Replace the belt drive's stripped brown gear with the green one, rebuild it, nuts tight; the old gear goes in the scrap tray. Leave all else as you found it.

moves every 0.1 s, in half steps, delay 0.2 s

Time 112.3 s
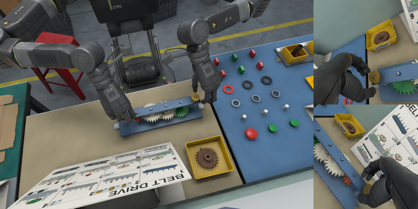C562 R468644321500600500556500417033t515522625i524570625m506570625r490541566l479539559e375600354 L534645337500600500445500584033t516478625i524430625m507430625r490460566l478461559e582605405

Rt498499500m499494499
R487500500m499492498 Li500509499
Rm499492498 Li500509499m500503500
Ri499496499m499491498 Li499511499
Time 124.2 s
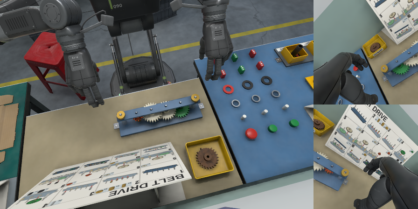C562 R451620325501600501521501402070t515504624i523589625m507589625r490540566l478539559e369589358 L536620345500600499481501598070t515496624i523411625m506411625r490460566l479461559e591591420

hold
hold
hold
hold
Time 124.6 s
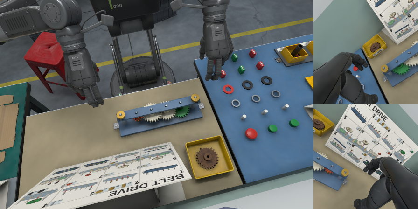C562 R451620325501600501521501402070t515504624i523589625m507589625r490540566l478539559e369589358 L536620345500600499481501598070t515496624i523411625m506411625r490460566l479461559e591591420

hold
hold
hold
hold
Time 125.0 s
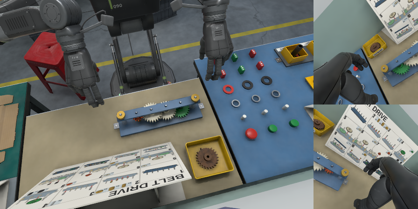C562 R451620325501600501521501402070t515504624i523589625m507589625r490540566l478539559e369589358 L536620345500600499481501598070t515496624i523411625m506411625r490460566l479461559e591591420

done
